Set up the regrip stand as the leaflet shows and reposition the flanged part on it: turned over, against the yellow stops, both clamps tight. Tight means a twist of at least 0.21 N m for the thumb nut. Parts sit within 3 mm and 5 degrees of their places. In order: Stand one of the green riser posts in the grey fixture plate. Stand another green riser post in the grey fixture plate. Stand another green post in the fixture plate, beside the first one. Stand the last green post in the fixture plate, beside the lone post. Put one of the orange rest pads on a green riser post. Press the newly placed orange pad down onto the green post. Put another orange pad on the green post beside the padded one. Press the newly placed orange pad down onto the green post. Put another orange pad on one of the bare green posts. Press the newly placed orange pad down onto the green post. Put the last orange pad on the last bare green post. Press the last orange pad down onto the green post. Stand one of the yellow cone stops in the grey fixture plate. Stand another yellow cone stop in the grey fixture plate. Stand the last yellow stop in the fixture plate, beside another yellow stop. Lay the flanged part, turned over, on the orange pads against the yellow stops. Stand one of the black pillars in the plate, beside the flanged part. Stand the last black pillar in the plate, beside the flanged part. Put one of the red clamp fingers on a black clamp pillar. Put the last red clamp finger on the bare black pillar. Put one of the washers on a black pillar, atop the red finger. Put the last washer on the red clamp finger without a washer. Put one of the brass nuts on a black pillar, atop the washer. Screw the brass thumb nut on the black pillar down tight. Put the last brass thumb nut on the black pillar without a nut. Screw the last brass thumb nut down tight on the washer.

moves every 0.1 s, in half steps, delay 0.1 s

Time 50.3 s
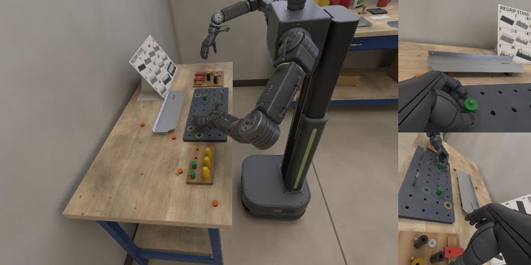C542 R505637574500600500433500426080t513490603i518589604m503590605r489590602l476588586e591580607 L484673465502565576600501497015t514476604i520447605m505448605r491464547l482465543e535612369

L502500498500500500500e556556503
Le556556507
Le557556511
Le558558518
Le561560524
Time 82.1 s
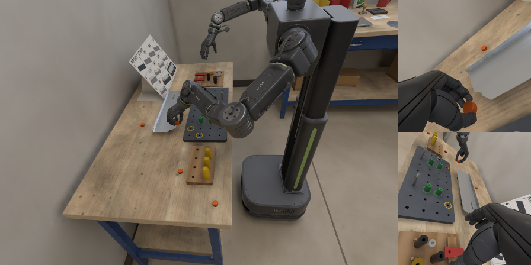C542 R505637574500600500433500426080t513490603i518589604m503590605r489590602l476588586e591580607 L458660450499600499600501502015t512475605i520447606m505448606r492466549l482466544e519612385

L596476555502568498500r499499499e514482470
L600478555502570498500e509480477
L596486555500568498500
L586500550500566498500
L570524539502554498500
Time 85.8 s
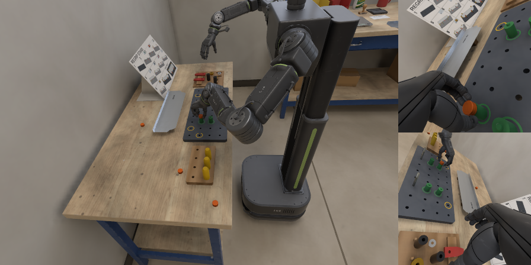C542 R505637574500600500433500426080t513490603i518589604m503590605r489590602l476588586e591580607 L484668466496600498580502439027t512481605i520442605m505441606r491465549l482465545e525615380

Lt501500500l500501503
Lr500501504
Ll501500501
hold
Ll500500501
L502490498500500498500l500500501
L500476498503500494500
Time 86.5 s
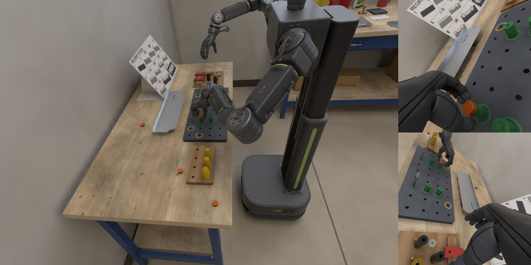C542 R505637574500600500433500426080t513490603i518589604m503590605r489590602l476588586e591580607 L484668466496600498580502439030t513482605i520440605m505439606r491466555l482467549e525615380

L489472505505500493500
L471480518
L467494524
L475508519
L489516509
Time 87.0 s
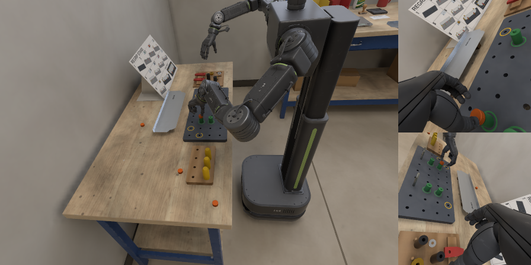C542 R505637574500600500433500426080t513490603i518589604m503590605r489590602l476588586e591580607 L481664468500600500580500439030t513482605i520440605m505439606r491466555l482467549e522613382

L498522502
L500526498e499506504
L500526498
Lt501496499
L501524496
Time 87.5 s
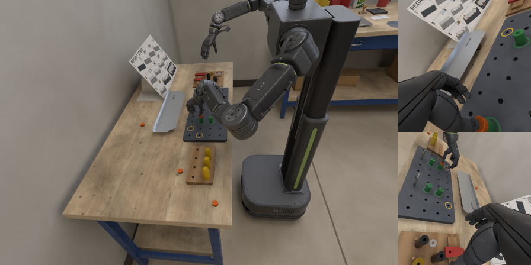C542 R506637574500600500433500426080t513490603i518589604m503590605r489590602l476588586e590581607 L480665470500600500579499439033t512485605i520440605m505439606r491466555l482467549e521613384

Lt501495500
Lt501494500
L501516494t502496501i500497500m500498500
L499488490
L495460479502502502500
L485458444504506502500
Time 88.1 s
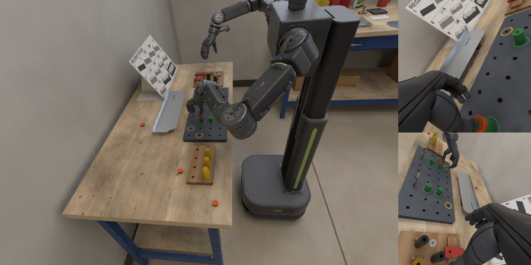C542 R506637574500600500433500426080t513490603i518589604m503590605r489590602l476588586e590581607 L480665469501600499579498439033t513483604i520438605m505437606r491466555l482467549e520613384

L480470405502510502500t500501500
L474494374502512502500t499503500
L470508361502512502500
L466516358502512500500
L464520358500512500500e550450444
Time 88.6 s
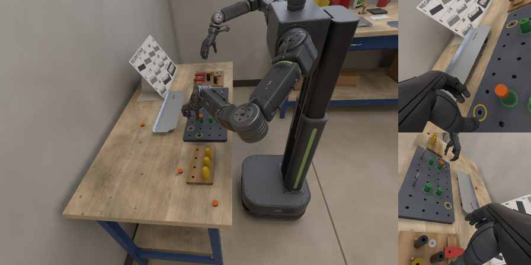C542 R505637574500600500433500426080t513490603i518589604m503590605r489590602l476588586e591580607 L476661454500600500576500435033t513483605i520437605m505437606r491466555l482467549e528605371

L464520358500512500500
L466520358500512502500
L466520358500514502500
L466520358500514502500
L466520358500514500500
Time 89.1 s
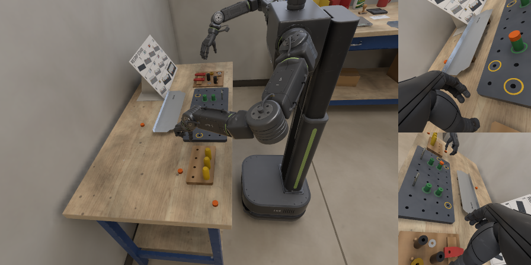C542 R505637574500600500433500426080t513490603i518589604m503590605r489590602l476588586e591580607 L468665426500600500570500428035t513484605i520437605m505437606r491466555l482467549e537597361

L466520360500512500500
L470518375500512502500
L475514394500510502500
L485510429500508502500
L493504463
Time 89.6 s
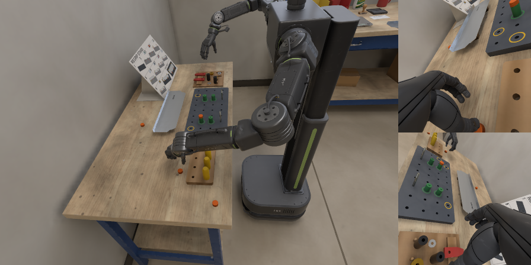C542 R505637574500600500433500426080t513490603i518589604m503590605r489590602l476588586e591580607 L461670396500600501562500422035t513484605i520437605m505437606r491466555l482467549e540597360

hold
hold
hold
hold
hold
L504516501500510500500
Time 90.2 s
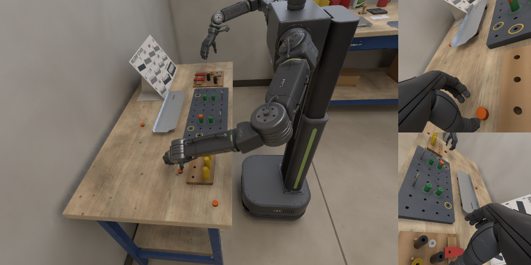C542 R505637574500600500433500426080t513490603i518589604m503590605r489590602l476588586e591580607 L460670391500600500561500421035t513484605i520437605m505437606r491466555l482467549e539598360

L506534501500518500500
L506552501500516500500
L504558501
L502544500
hold
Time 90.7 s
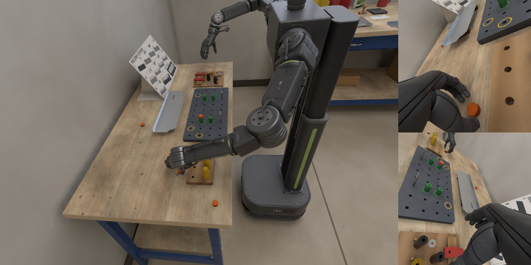C542 R505637574500600500433500426080t513490603i518589604m503590605r489590602l476588586e591580607 L460678391500600501554500416035t513484605i520437605m505437606r491466555l482467549e537603363

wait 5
L502500500
Lm501500499
hold
hold
L502498500
hold
hold
Lt500495500i500505500m499504501l501501501
hold
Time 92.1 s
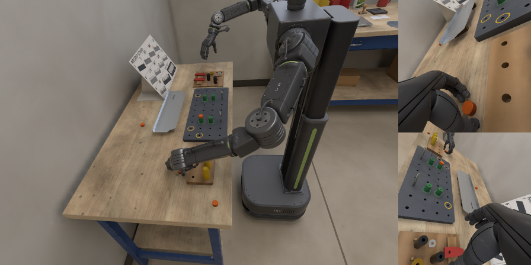C542 R505637574500600500433500426080t513490603i518589604m503590605r489590602l476588586e591580607 L460680391500600500554500416035t513484605i520437605m506437605r491466555l482467549e537604364

Lt500495500i500505500m500505500
Lt500496500i500505500m500506500
Lt500496500i500505500m500506500
Lt500496500i500505500m500505500
Lt500496500i500505500m500506500
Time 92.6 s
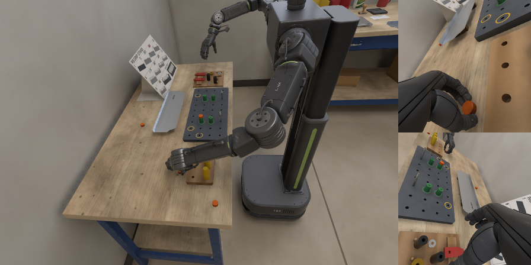C542 R505637574500600500433500426080t513490603i518589604m503590605r489590602l476588586e591580607 L460680391500600500554500416020t513478605i520445605m505445606r491466555l482467550e537604364

Lt500501500i500503500m500504500
Lt500495499m500502499l500500499
L502500500t501490497i499502499m500502498r500500498l500500498
L504486502
L505462507t501490498i499504499m500505499r500500497l501500498e504474488
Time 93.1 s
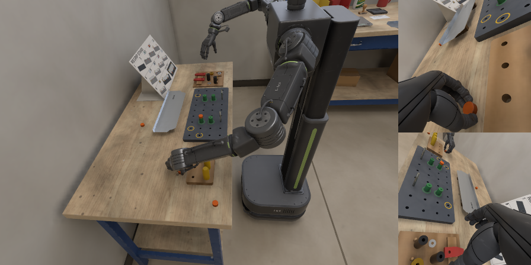C542 R505637574500600500433500426080t513490603i518589604m503590605r489590602l476588586e591580607 L460680391500600500554500416017t513477605i520448606m505448606r491466555l482467550e537604364

L515444524t500492498i499506498m500506498l501500498
L530444552r500500498
L544454582i499505499r500500498l500500498
L555464604
L559470617
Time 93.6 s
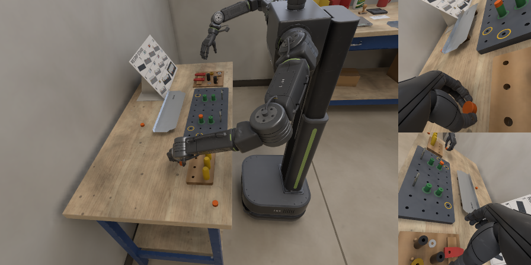C542 R505637574500600500433500426080t513490603i518589604m503590605r489590602l476588586e591580607 L464672398500600500554500416016t513476604i520448605m506448605r492467551l483467546e540598360

L563472623t501491498r500499498l500499499
L565474623
L565474623
L567474624
L565474623r500499499l500499499e474510517
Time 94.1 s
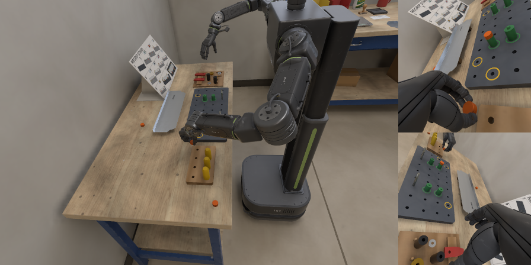C542 R505637574500600500433500426080t513490603i518589604m503590605r489590602l476588586e591580607 L476666423500600499554500416016t513476605i520448606m506448605r492466549l482466545e541596359

L565474623
L563474623
L565474621
L565476621
L557492608
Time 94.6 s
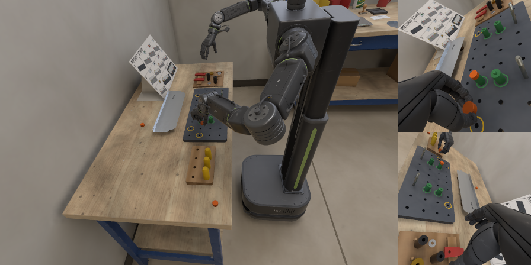C542 R505637574500600500433500426080t513490603i518589604m503590605r489590602l476588586e591580607 L487662446500600500554500416016t513476605i520448606m506448605r492465548l482465544e534600364

L544520582502502500500
L530534552
hold
hold
hold
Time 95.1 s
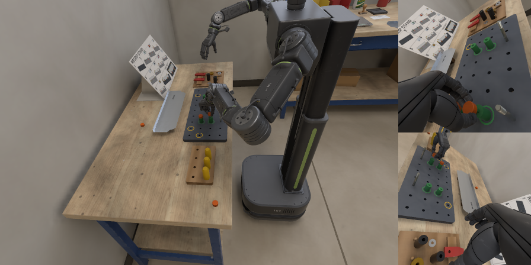C542 R505637575500600500433500426080t513490603i518589604m503590605r489590602l476588586e591580607 L496664464500600500554500416016t513476605i520448606m506448605r492465548l482465544e528609372

hold
hold
L500502498502500498500
L498506498503498494500
L498508498505498493500
L498508498505500493500
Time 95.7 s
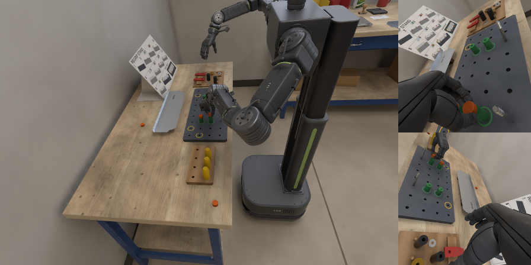C542 R505637574500600500433500426080t513490603i518589604m503590605r489590602l476588586e591580607 L497665465501600501554500416016t513476605i520448606m506448605r492465548l482465544e528609373

L500504498505500495500
hold
hold
hold
L502500498
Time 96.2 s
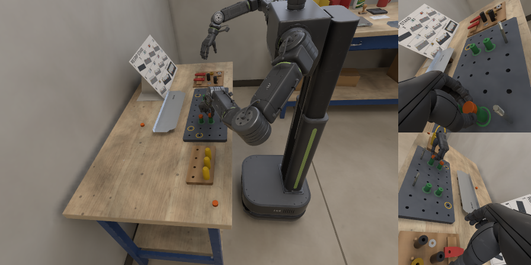C542 R505637574500600500433500426080t513490603i518589604m503590605r489590602l476588586e591580607 L497666465505600504554501416016t513476605i520448606m506448605r492465548l482465544e529609372

L502502498m499504499r500499500
L502504498
L502506500
L502508500
L502508498
L502506498
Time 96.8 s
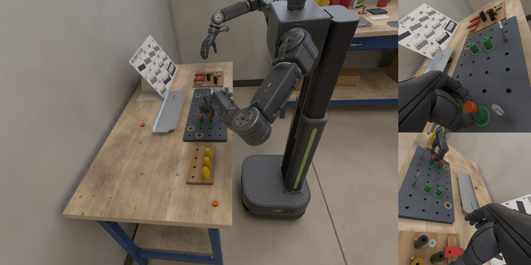C542 R505637574500600500433500426080t513490603i518589604m503590605r489590602l476588586e591580607 L497667465505600504554501416015t513476605i520447606m505448606r492464548l482465544e529610373

hold
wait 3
Lt500496499i500502499m500502499
Lt499500500i500501500m500501500
Lt500501500i500499500m500499500
Lt500501500i500498500m500498500
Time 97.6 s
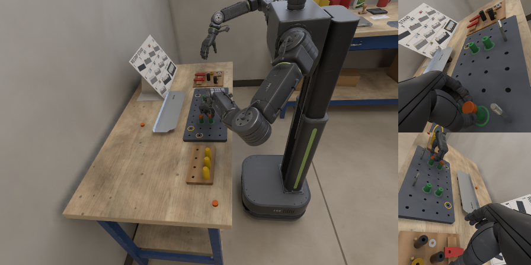C542 R505637574500600500433500426080t513490603i518589604m503590605r489590602l476588586e591580607 L497668465505600504554501416016t513477605i520447606m505448606r492464548l482465544e529610373

Lt500502500i500497500m500497500
Lt500503500i500497500m500497500
Lt500506500i500493500m500493500r500501502l500500501
Lt500503500i500495500r500501504
Lr500500503l501502503
Lr500500503l500501503
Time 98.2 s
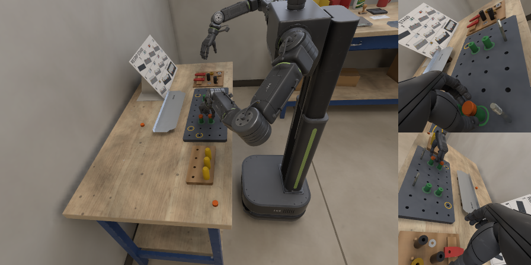C542 R505637574500600500433500426080t513490603i518589604m503590605r489590602l476588586e591580607 L497668465505600504554501416029t512482605i520440606m505440606r492465550l482465545e529610373

hold
Ll500500501
Lr500500502l500500501
Lr500501502l501501502
L502490498498500504500r500501502
L502476498495500507500l500500501
L495470509493500509500l500500501
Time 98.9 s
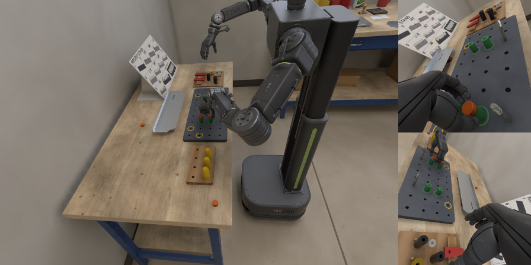C542 R505637574500600500433500426080t513490603i518589604m503590605r489590602l476588586e591580607 L497668465505600504554501416030t512482605i520439606m505439606r492466555l482467549e529610373

L482480528495500507500
L479494536
L484508526
L492518513
L500522502e495504507
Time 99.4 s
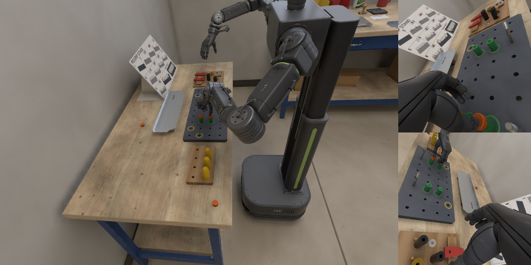C542 R505637574500600500433500426080t513490603i518589604m503590605r489590602l476588586e591580607 L494665469500600500554500416030t512482605i520439606m505439606r492466555l482467550e525611377

L502526498
Lt501496500
Lt502496500
Lt502495500
L501524496
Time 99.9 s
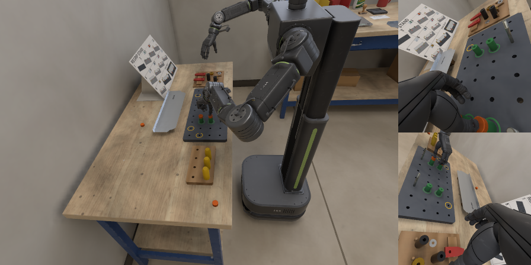C542 R506637574500600500433500426080t513490603i518589604m503590605r489590602l476588586e590581607 L494665470500600499554499416033t511485604i520439606m505439606r492466555l482467550e524611378

Lt503494500
L501518496t503496500i500498499m501498499
L501490492
L501460480i500498500
L501450446m500499500
L504454406502498502500t500501500
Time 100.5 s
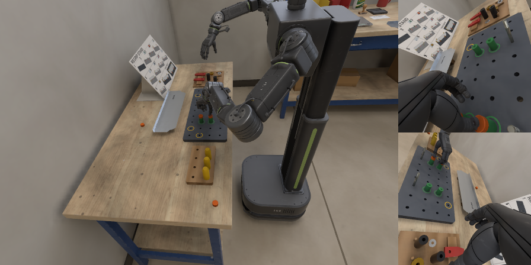C542 R505637574500600500433500426080t513490603i518589604m503590605r489590602l476588586e590581607 L493664469501600499554499416032t514482604i520438605m506437605r492466555l482467550e524610377

L506474374t499503500
L506488360
L502496357500496500500t499502500
L500500357
L500500357
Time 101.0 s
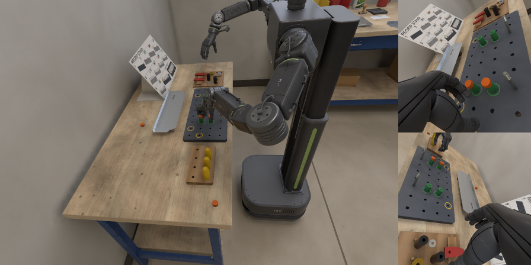C542 R505637574500600500433500426080t513490603i518589604m503590605r489590602l476588586e591580607 L494658446500600500555500416034t513484604i520437606m505437605r492466555l482467550e538598361

L502500357500496500500
L502498357
L505500355500496500500
L503500355
L500500357
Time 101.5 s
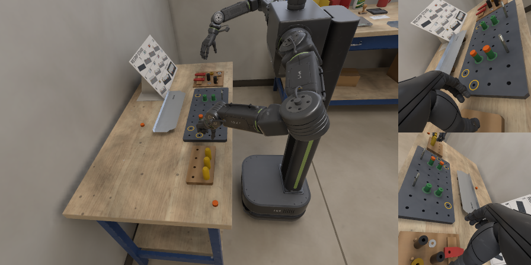C542 R505637574500600500433500426080t513490603i518589604m503590605r489590602l476588586e591580607 L494658417500600500557500418035t513484604i520437606m505437605r492466555l482467550e557585351

L500498357500498500500
L502498357500496500500
L502498357
L504498357
L504498357498498500500
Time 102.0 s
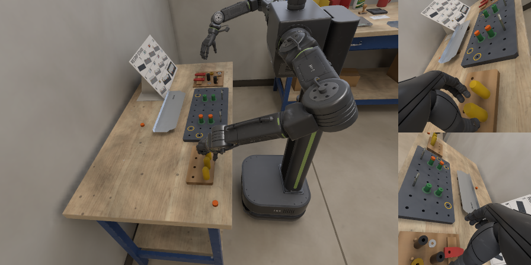C542 R505637574500600500433500426080t513490603i518589604m503590605r489590602l476588586e590580607 L494658387500600501559500419035t513484604i520437606m505437605r492466555l482467550e567577349

L502502359
L504516363498496500500
L502534375
L504558408500496502500
L501572444
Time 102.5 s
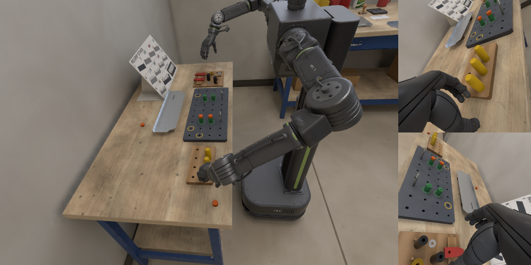C542 R505637574500600500433500426080t513490603i518589604m503590605r489590602l476588586e590580607 L494660359500600501560500420035t513484604i520437606m505437605r492466555l482467550e567578349

L503558474
L503534490
hold
L502504500498500500500
L502500502
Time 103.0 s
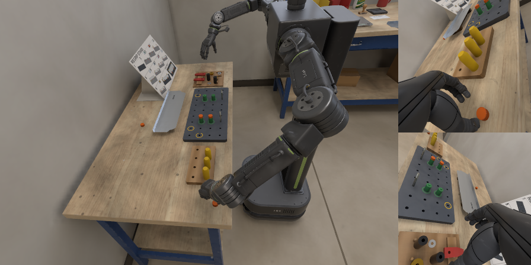C542 R505637574500600500433500426080t513490603i518589604m503590605r489590602l476588586e590580607 L494670351500600501561501421035t513484604i520437606m505437605r492466555l482467550e562582350

hold
hold
L504522501
L506544501
L506556501
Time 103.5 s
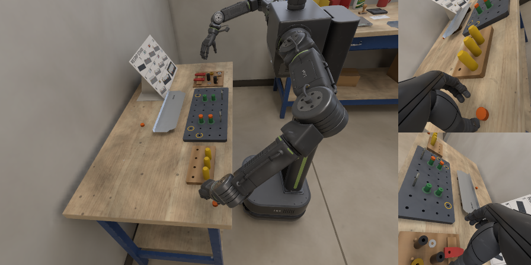C542 R505637574500600500433500426080t513490603i518589604m503590605r489590602l476588586e590580607 L494671351500600500561500421035t513484604i520437606m505437605r492466555l482467550e562583350

L504552501
L502534500
hold
hold
hold
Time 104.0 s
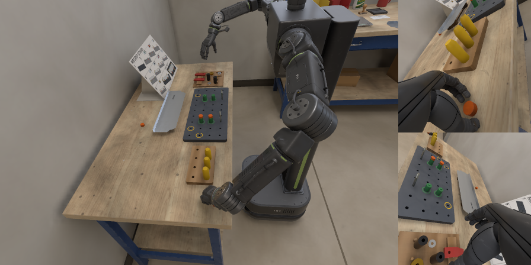C542 R505637574500600500433500426080t513490603i518589604m503590605r489590602l476588586e590580607 L495680351500600500561500421035t513484604i520437606m505437605r492466555l482467550e558587351

hold
hold
Lt500495500i500506500m500505500
hold
Li500506500
Lt500496500i500506500m500505500
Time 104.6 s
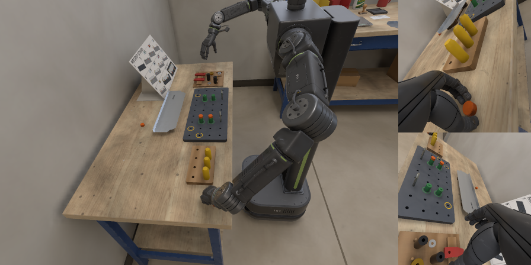C542 R505637574500600500433500426080t513490603i518589604m503590605r489590602l476588586e590580607 L495680351500600500561500421026t513480604i520442606m505441605r492466555l482467550e558587351

Li500506500
Lt500496500i500506500m500505500
Lt500496500i500506500m500505500
Lt500501500i500501499m500505500
L502500500m500503500
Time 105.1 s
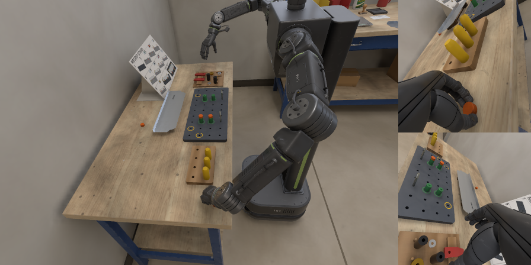C542 R505637574500600500433500426080t513490603i518589604m503590605r489590602l476588586e590580607 L495680351500600500561500421017t513478605i521449606m505447605r492466555l482467550e558587351

Lt500494498i499504498m500501499
Lt500490498i499506499r500500498l500500498
Lt500492499i499505500l501500498
L502484500r500500497
L502458500i499505499l501500498
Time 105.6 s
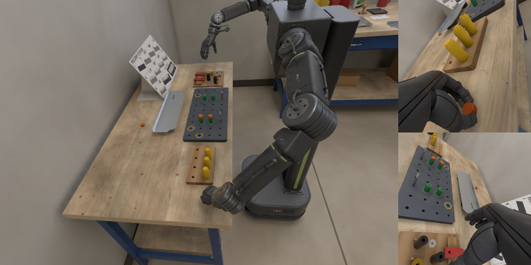C542 R505637574500600500433500426080t513490603i518589604m503590605r489590602l476588586e590580607 L495680351500600500561500421016t512477604i520449606m505447605r492466554l482467548e558587351

L502432502m500502499r500500498
L503418504
L502414516t502493498i499505498r500499498l500499499
Re498502500 L502418531e545468494
L501428557t502492498i499506498m500502499r500499498l500499499
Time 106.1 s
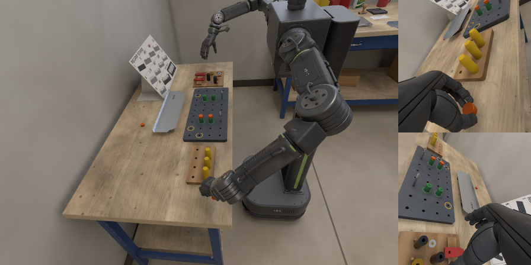C542 R505637574500600500433500426080t513490603i518589604m503590605r489590602l476588586e590580607 L495667353500600500561500421016t512477605i520450606m505448605r492466551l483467546e564581350

L499444589l500499498
L499464617r499499498
L499480635
L500492643
L499496647
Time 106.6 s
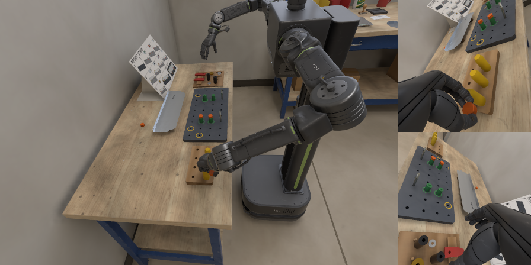C542 R505637574500600500433500426080t513490603i518589604m503590605r489590602l476588586e590581607 L494658373500600499561499421016t513477604i521450606m506448605r491465549l482466544e570576349

L499498649
L499498647
L499498647
L499498647
L499498647
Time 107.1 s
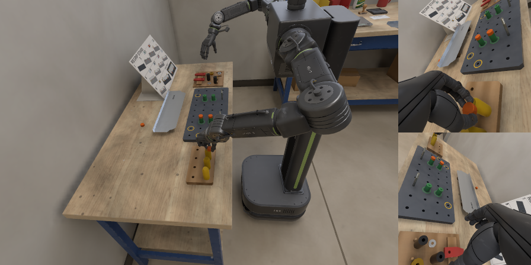C542 R505637574500600500433500426080t513490603i518589604m503590605r489590602l476588586e590580607 L494658400500600499561499421016t513477604i521450606m506448605r491465549l482466544e564579350

L499498647
L499498647
L497498645e408562542
L497498645
L497498645
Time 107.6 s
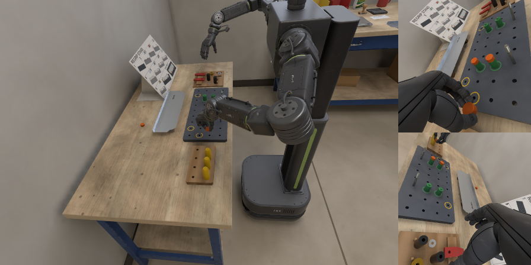C542 R505637574500600500433500426080t513490603i518589604m503590605r489590602l476588586e590580607 L493658430500600500561499421016t513477604i521450606m506448605r491465549l482466544e549591354

L499498645
L499498645
L499498645
L499498645t503492498i498507497m500501500e411558611
L499498645
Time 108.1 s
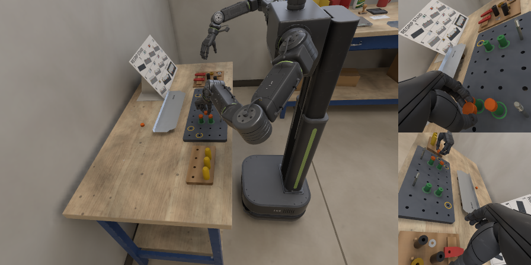C542 R505637574500600500433500426080t513490603i518589604m503590605r489590602l476588586e591580607 L492658463500600500561500421016t513477604i521450606m506448605r491465549l482466544e529605370

L499498645
L501498645
L501498645
L501500645
L500500643e465518643
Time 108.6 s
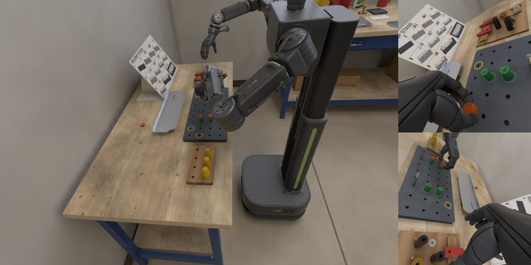C542 R505637574500600500433500426080t513490603i518589604m503590605r489590602l476588586e591580607 L491658493500600500561500421016t514477604i520450605m506448605r491465549l482466544e514615396

L500514625t500492498i499507498e480516626
L500536595e494518596
L500546559
hold
L501518506
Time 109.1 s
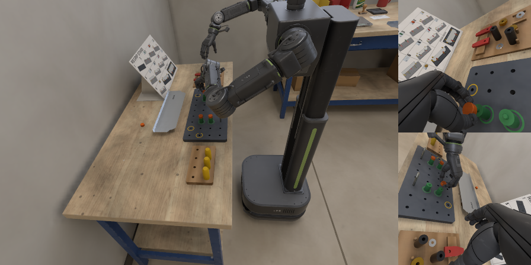C542 R505637575500600500433500426080t513490603i518589604m503590605r489590602l476588586e591580607 L491663515500600499561500421016t513477604i520450606m506448605r491465549l482466544e510619420

hold
hold
hold
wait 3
L501498496
hold
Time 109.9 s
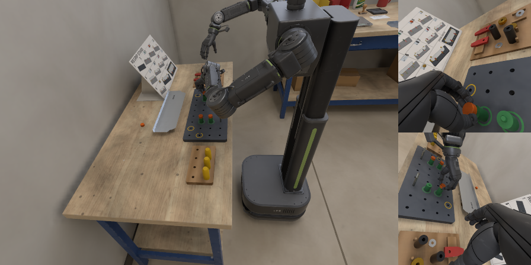C542 R505637575500600500433500426080t513490603i518589604m503590605r489590602l476588586e591580607 L491665516500600500561500421016t513477604i520450606m506448605r491465549l482466544e510620421

hold
hold
L500502498504500497500
L500506500509500493500
hold
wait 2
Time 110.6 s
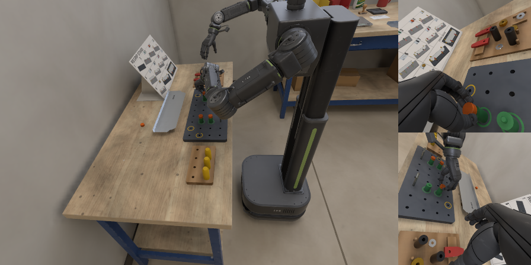C542 R505637574500600500433500426080t513490603i518589604m503590605r489590602l476588586e591580607 L491665516502600503561501421016t513477604i520450606m506448605r491465549l482466544e511621420

Lt502492499
hold
hold
L500500498
L500502498
